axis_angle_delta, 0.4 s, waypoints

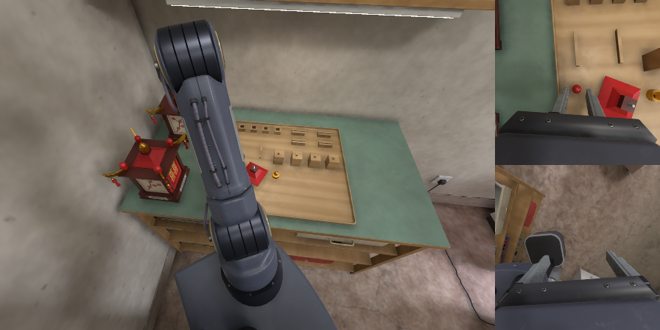R 342 -464 347, 0 0 -100, 0 -100 0, 110. L 182 522 42, 28 29 -91, 72 -70 0, 32. Base. Head 62 55. Camera 5 64 723, 27 51 -82, 88 -47 0

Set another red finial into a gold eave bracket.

right position: 0.0 0.0 0.0
left position: 0.6 0.6 -1.8; rotation: 0.97 -0.23 0.11 0.2; gripper: 3.2
base: 0.0 0.0 -0.1
